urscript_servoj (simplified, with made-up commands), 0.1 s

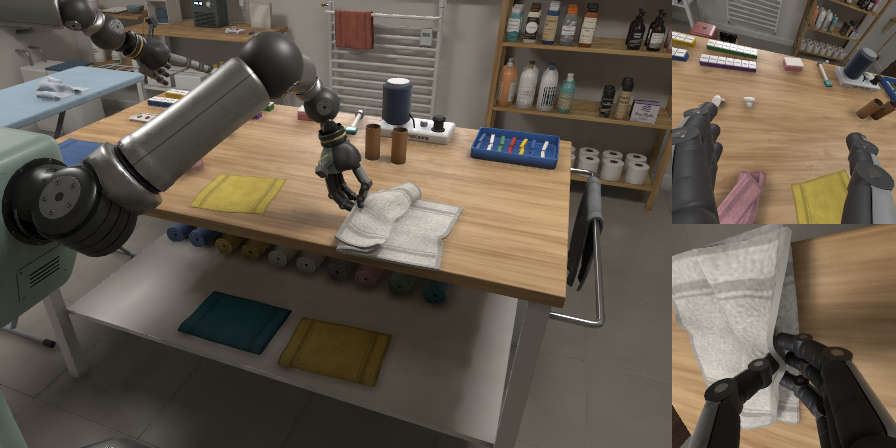R joints -50 145 33 82 -75 20 34, 592 -463 897, 1 -33 -94, 1 94 -33, 2, tips 0 -11 145, 23 1 145, 0 8 148, -23 -2 146. L joints 138 24 -124 96 -42 -8 -105, 737 75 1111, 81 -20 -55, -10 -97 20, 126, tips 0 76 145, 23 -74 147, 0 -74 147, -23 -74 147. Torso joints 582. Camera -398 -818 1466, 80 32 -51, 37 -93 -1
right: servoj([-0.8726, 2.5329, 0.5696, 1.4294, -1.3105, 0.3428, 0.5963])
right: rq_move(251)
right: set_thumb([0.000, -0.011, 0.145])
right: set_index([0.023, 0.001, 0.145])
right: set_middle([0.000, 0.008, 0.148])
right: set_ring([-0.023, -0.002, 0.146])
left: servoj([2.4022, 0.4188, -2.1724, 1.6811, -0.7318, -0.1373, -1.8319])
left: rq_move(0)
left: set_thumb([0.000, 0.076, 0.145])
left: set_index([0.023, -0.074, 0.147])
left: set_middle([0.000, -0.074, 0.147])
left: set_ring([-0.023, -0.074, 0.147])
set_torso([0.582])

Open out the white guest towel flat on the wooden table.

right: servoj([-0.8638, 2.5345, 0.6233, 1.4871, -1.3000, 0.3704, 0.6643])
right: rq_move(255)
right: set_thumb([0.000, -0.001, 0.141])
right: set_index([0.023, 0.000, 0.145])
right: set_middle([0.000, -0.001, 0.145])
right: set_ring([-0.023, -0.003, 0.145])
left: servoj([2.4010, 0.4189, -2.1730, 1.6797, -0.7307, -0.1370, -1.8330])
